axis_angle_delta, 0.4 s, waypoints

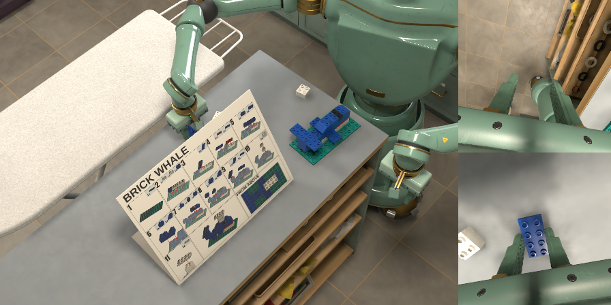R 556 -430 854, 0 1 -100, 93 -37 0, 31. L 553 165 915, -1 1 -100, -29 -96 0, 48. Base. Camera 1314 177 2179, -46 -30 -83, -43 90 -8

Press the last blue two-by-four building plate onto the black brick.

right position: -2.0 0.7 2.4; rotation: 0.00 0.01 1.00 2.9; gripper: 0.0
left position: 0.0 0.0 0.0
base: 0.0 0.0 0.0
